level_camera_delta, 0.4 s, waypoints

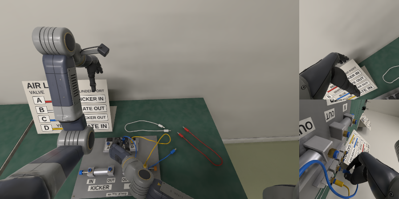R -127 609 285, 6 42 90, -100 -1 7, 1, tips 16 35 124, 16 57 125, 7 44 67, -10 41 59, -22 40 54. L -218 352 437, 0 100 0, 5 0 -100, 96, tips 15 12 123, 21 -106 124, 4 -106 125, -13 -107 122, -28 -104 102. Base. Camera 695, 0 74 68, 100 0 0

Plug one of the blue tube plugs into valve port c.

R500507500500500500499t501508498i501493498m500500500r500500500l500501499 L500500500 B500500500
